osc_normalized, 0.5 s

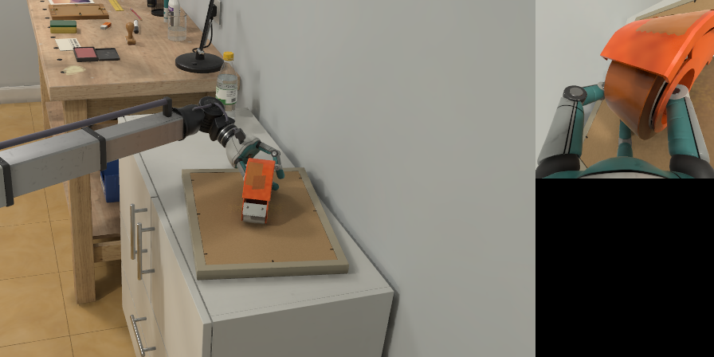R 942 160 78, 47 -78 -41, -57 9 -82, 34, tips 0 -21 146, 24 12 146, -23 14 146. Camera 345 -1273 924, 33 82 -48, 94 -34 8

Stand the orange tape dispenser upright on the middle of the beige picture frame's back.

[-0.011, 0.012, 0.008, -0.006, -0.012, 0.001, 0.05, 0.000, -0.107, 0.000, 0.047, 0.047, -0.004, -0.071, 0.032, -0.003]
